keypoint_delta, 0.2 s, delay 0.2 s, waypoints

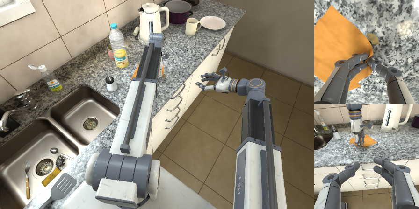R 220 617 570, -71 42 57, 63 1 78, 30, tips 0 -24 146, 12 23 147, -12 23 147. L -6 717 699, -1 100 1, 54 1 -84, 0, tips 0 9 146, 12 -5 147, -12 -4 147. Camera 1634, 0 82 57, 100 0 0

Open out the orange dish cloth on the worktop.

R500500501503501502497500496t500500500i500500501m500500501 L499499500503500495498500502t500494498i500505498m500507498
